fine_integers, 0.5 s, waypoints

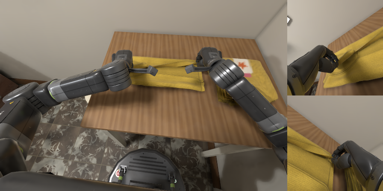R 588 -191 31, 41 0 -91, 91 1 41, 0, tips 16 43 122, 21 57 125, 4 56 125, -12 51 122, -28 53 109. L 512 122 51, 32 5 -94, -93 -15 -33, 0, tips 15 -45 122, 21 -57 125, 4 -54 124, -12 -52 122, -28 -54 109. Base. Camera 140 8 477, 49 7 -87, 12 -99 -2
58783,-19098,3148,19799,19913,4282,0,1633,4273,12221,2079,5701,12517,426,5564,12496,-1213,5124,12166,-2793,5318,10907,51173,12183,5071,-21885,18622,-3206,0,1537,-4474,12198,2128,-5655,12527,377,-5434,12419,-1226,-5175,12181,-2803,-5378,10946,0,0,0

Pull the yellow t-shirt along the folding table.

58147,-19090,3063,19760,19868,4364,0,1703,5288,11807,2028,4824,12204,378,5246,12377,-1214,5118,12167,-2785,5314,10908,50070,12243,4177,-21956,18258,-3179,0,1682,-5364,11858,2024,-4854,12206,397,-5194,12318,-1227,-5238,12180,-2789,-5445,10946,3,0,0
